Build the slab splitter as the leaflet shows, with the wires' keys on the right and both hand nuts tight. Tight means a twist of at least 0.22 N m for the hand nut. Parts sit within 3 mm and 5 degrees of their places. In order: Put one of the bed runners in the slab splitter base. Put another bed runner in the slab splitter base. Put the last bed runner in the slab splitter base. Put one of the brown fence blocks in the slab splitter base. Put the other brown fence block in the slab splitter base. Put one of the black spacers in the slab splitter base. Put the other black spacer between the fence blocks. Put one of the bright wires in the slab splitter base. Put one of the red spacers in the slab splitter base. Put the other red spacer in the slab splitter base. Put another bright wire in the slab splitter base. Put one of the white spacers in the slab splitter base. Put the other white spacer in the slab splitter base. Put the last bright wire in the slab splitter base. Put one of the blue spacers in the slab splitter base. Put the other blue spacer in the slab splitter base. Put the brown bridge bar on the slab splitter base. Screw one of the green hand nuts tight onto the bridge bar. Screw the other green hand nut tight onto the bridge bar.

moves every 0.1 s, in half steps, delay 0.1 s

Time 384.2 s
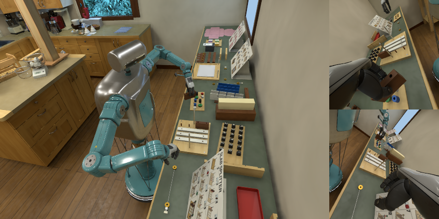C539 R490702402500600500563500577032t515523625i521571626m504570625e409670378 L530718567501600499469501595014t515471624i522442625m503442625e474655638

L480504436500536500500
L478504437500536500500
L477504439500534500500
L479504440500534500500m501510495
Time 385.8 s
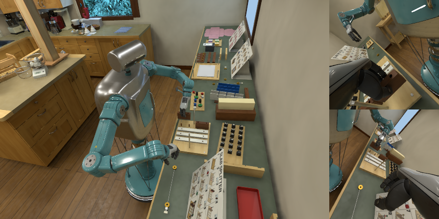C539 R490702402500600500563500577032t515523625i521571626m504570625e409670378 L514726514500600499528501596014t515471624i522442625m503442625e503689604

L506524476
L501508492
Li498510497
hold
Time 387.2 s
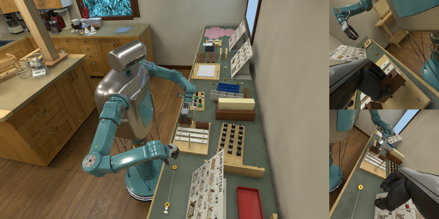C539 R490702402500600500563500577032t515523625i521571626m504570625e409670378 L515732509500600499531501595014t515471624i520441625m503442625e505692598

hold
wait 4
Lm501511494
hold
L500502500
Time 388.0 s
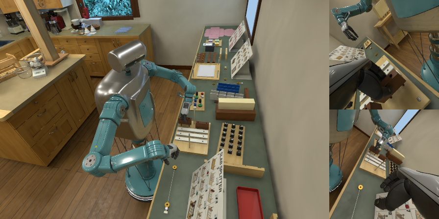C539 R490702402500600500563500577032t515523625i521571626m504570625e409670378 L515732509499600499532501595014t515471624i520441625m503442625e505692598

L502504501
L502506501
L500508500
L500508500
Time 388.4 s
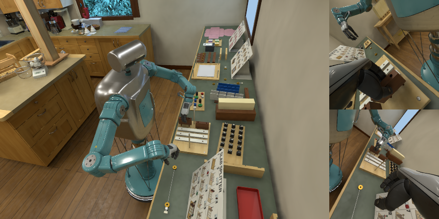C539 R490702402500600500563500577032t515523625i521571626m504570625e409670378 L516733509499600500532501595014t515471624i520441625m503443625e505692598

L500510500
L500510500t499480493i500510496
L500508500
L501504498
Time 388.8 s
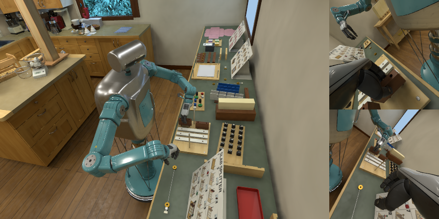C539 R490702402500600500563500577032t515523625i521571626m504570625e409670378 L516735509499600499532501595014t515471624i520441625m503443625e504693598

hold
L500500500
hold
hold
hold
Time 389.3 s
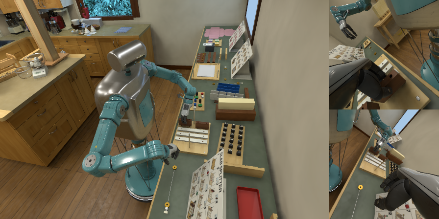C539 R490702402500600500563500577032t515523625i521571626m504570625e409670378 L516735509499600499532501595014t515471624i520442625m503443625e504693598

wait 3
L502506501
L502512501
L499514502
L499512502
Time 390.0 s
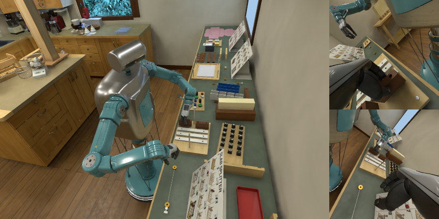C539 R490702402500600500563500577032t515523625i521571626m504570625e409670378 L516737509499600500532501595014t515471624i520442625m503443625e504693598

L499512502
L500512500
L500508500
L501504503
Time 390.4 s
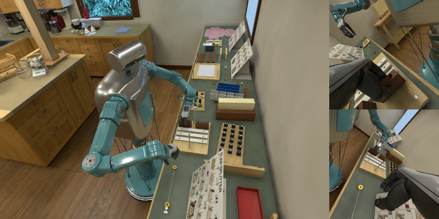C539 R490702402500600500563500577032t515523625i521571626m504570625e409670378 L516739509499600499532501595014t515471624i520441625m503443625e503694598

R500500500
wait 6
Lt499484496i500508498m501509496
Lt500494499i500503499m501503499
Lt500501500i500499500m500499500
Lt500501500
Lt500502500i500498500m500499500
Lt500502500i500498500m500498500
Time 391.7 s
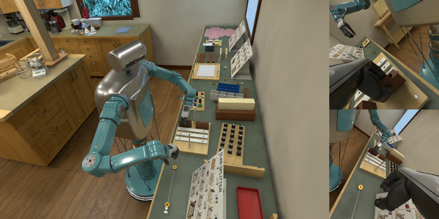C539 R490702402500600500563500577032t515523625i521571626m504570625e409670378 L516739509499600499532501595017t515473624i521439625m503441625e503694598

Lt500505500i500494500m500494500
Li500491500m500490500
Lt500502500i500493500
Lm501495500
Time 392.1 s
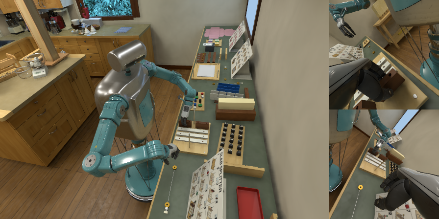C539 R490702402500600500563500577032t515523625i521571626m504570625e409670378 L516740509499600500532501595027t515477624i521434625m503435625e503694598

L501498498
L498480499
L497458501
L498446504
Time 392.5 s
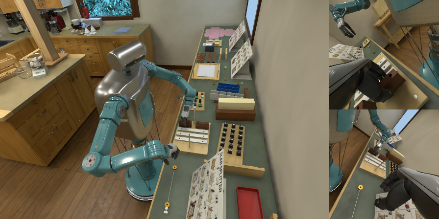C539 R490702402500600500563500577032t515523625i521571626m504570625e409670378 L516738509499600500532501595032t515477624i521430625m504430625e503694598

L500446509
L501446513500492500500
L502448516500482500500
L504452521500474500500
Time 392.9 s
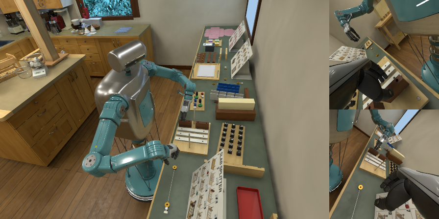C539 R490702401500600500563500577032t515523625i521571626m504570625e409670378 L516726511499600499530501595032t515477624i521430625m504430625e505690600

L507454527500468500500
L509458533500466500500
L512464538502466501500
L514468541502464501500
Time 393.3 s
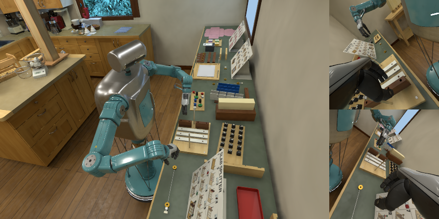C539 R490702402500600500563500577032t515523625i521571626m504570625e409670378 L517717516500600499508501600032t515477624i521430625m504430625e503685607

L515472544500464500500
L517478545500466500500
L519484546500466500500
L521488547500464500500
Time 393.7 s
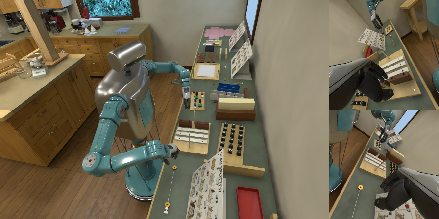C539 R490702402500600500563500577032t515523625i521571626m504570625e409671378 L520710525500600500482500598032t515477624i521430625m504430625e499679616

L522490549500464500500
L522492549502466501500
L523496547502466501500
L525502546500466500500
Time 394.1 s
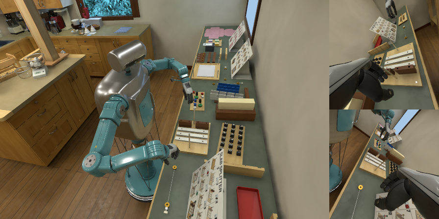C539 R490702402500600500563500577032t515523625i521571626m504570625e409671378 L524708536499600500457500590032t515477624i521430625m504430625e492674625

L527506547500466500500
L529504548501464498500
L528504550501464498500
L529508548500466500500
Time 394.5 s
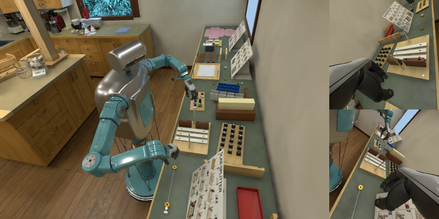C539 R490702402500600500563500577032t515523625i521571626m504570625e409671378 L530709546500600500435500576032t515477624i521430625m504430625e486668631

L530512546500466500500
L530514546503464499500
L528512545503464499500
L526514545500464500500
